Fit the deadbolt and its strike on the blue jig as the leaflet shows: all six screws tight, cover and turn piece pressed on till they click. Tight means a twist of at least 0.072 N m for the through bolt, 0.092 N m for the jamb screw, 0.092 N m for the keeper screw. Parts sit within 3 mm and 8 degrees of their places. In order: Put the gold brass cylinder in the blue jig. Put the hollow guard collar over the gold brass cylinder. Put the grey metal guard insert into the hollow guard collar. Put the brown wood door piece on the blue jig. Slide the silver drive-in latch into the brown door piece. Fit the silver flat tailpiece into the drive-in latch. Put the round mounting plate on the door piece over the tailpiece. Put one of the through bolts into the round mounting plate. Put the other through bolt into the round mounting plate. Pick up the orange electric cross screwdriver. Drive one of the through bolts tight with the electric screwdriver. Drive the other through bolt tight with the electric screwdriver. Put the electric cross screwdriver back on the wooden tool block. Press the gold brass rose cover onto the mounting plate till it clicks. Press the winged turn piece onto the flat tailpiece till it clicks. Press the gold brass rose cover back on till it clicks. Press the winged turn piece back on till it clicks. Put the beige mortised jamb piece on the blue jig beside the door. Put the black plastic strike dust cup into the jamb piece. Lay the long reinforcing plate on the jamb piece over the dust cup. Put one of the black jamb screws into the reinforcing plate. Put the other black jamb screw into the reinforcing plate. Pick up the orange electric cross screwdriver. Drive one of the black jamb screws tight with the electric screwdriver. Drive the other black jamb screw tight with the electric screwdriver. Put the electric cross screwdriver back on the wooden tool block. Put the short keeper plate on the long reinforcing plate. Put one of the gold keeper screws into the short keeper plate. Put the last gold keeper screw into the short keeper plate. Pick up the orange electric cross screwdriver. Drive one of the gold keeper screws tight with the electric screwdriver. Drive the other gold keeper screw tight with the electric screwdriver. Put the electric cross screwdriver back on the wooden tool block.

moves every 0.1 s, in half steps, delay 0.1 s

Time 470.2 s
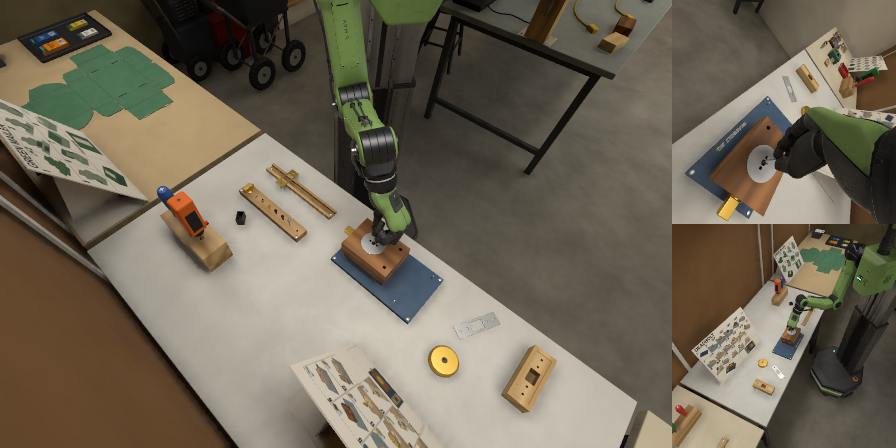C558 R526670350467594493575521437000t516540624i524552625m506553625r490541562e513643433

R499502503499508496500
R500500500499506496500
R500500500499506496500
R498500501497506497500
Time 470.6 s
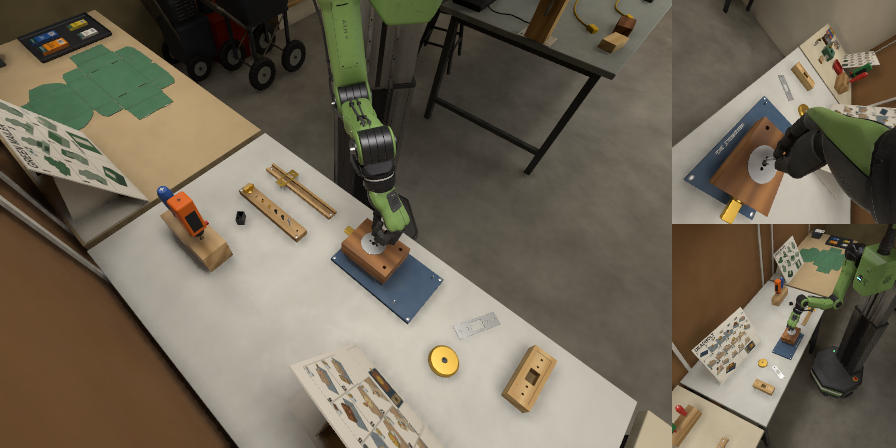C558 R526671350470595494571518432000t516540624i524552625m506553625r490541562e512643435

R498500501497508497500
R498500501499508496500
R500500500499506496500
R500502500499504498500
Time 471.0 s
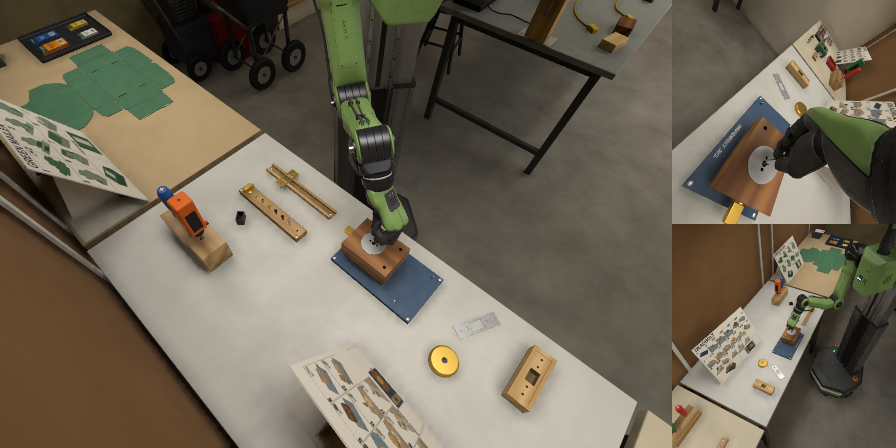C558 R525671350472596494568516429000t516540624i524552625m506553625r490541562e512644436

hold
R500502500
hold
hold
hold
R502500499
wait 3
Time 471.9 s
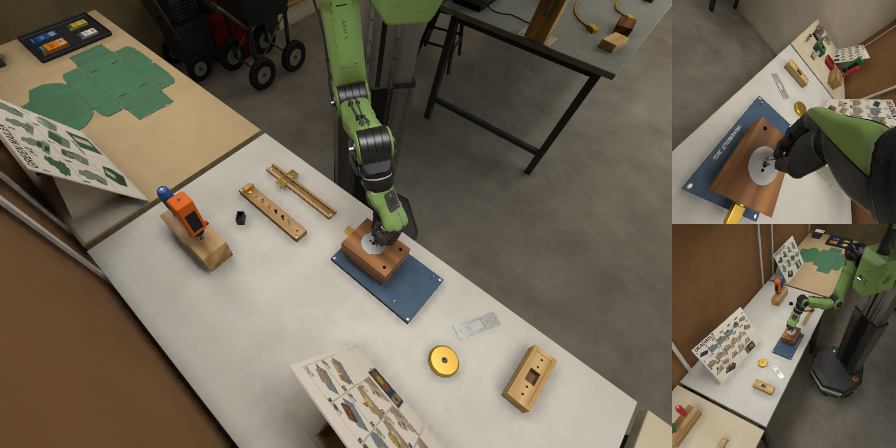C558 R526671350472596494568515428000t516540624i524552625m506553625r490541562e512644436

hold
R502500499
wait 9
R501500502
R501502502
hold
R500504500500502500500
R500504500
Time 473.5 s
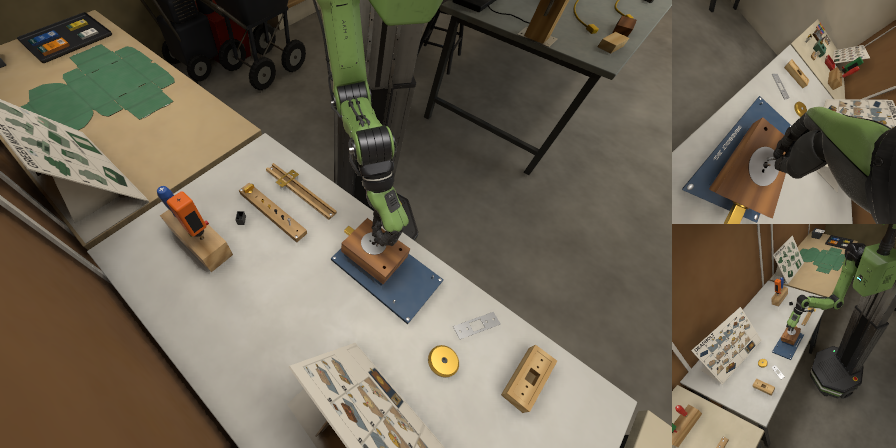C558 R526672350472596494568515428000t516540624i524552625m506553625r490541562e512644436

R500506500
R500504500
R500504500
hold
